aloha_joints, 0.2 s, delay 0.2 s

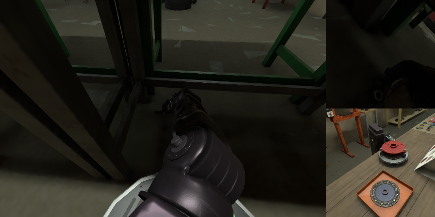R joints 38 61 -102 40 46 -10 96, 359 -605 14, -1 2 -100, 59 -81 -2, 29, tips 12 18 104, 20 60 106, 5 60 105, -8 34 56, -18 33 50. Torso joints 27. Base. Head -62 48. Camera 87 -72 746, 31 -59 -74, -88 -47 0
[0.668, 1.057, -1.780, 0.700, 0.795, -0.172, 1.671, 0.36, 0.012, 0.018, 0.104, 0.020, 0.060, 0.106, 0.005, 0.060, 0.105, -0.008, 0.034, 0.056, -0.018, 0.033, 0.050, 0.027, 0.000, 0.000, 0.000, -1.081, 0.838]

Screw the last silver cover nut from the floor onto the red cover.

[0.669, 1.056, -1.780, 0.700, 0.796, -0.172, 1.670, 0.16, 0.012, 0.027, 0.104, 0.020, 0.053, 0.106, 0.005, 0.052, 0.105, -0.008, 0.034, 0.056, -0.017, 0.033, 0.049, 0.027, 0.000, 0.000, 0.000, -1.080, 0.837]
